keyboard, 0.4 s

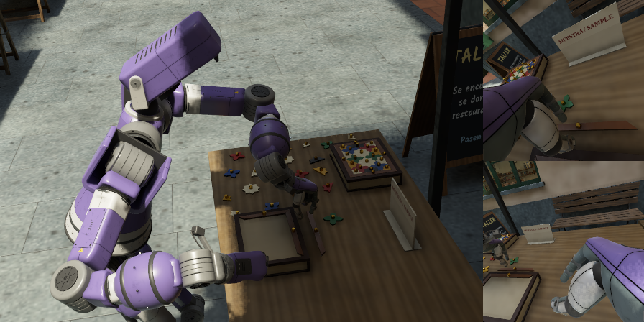R -59 923 1070, -2 70 71, 100 0 2, 15, tips 15 26 124, 15 68 125, 6 44 74, -10 40 66. L 101 1042 1417, 0 100 0, -82 0 -57, 13, tips 15 -27 124, 15 -67 126, 6 -43 74, -10 -41 66. Base. Camera 1135, -4 51 86, 100 9 0

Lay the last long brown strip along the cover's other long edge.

R> x1 L> d23 f32 w17 e2 x1
